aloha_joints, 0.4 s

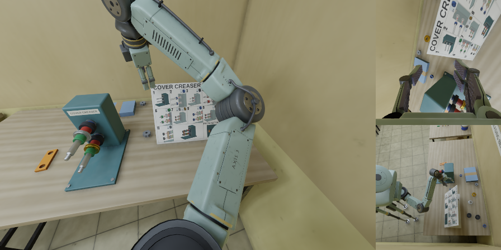R joints 43 109 -51 93 88 -108 -53, 762 45 329, 50 2 -87, -83 -25 -49, 72. Torso joints 615. Base. Head -12 40. Camera 240 -17 503, 75 -15 -65, -20 -98 0
[0.745, 1.908, -0.895, 1.619, 1.533, -1.887, -0.921, 0.60, 0.615, 0.000, 0.000, 0.000, -0.202, 0.700]

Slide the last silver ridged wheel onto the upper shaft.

[0.745, 1.908, -0.894, 1.619, 1.533, -1.886, -0.920, 0.60, 0.615, 0.102, -0.062, -0.019, -0.201, 0.700]
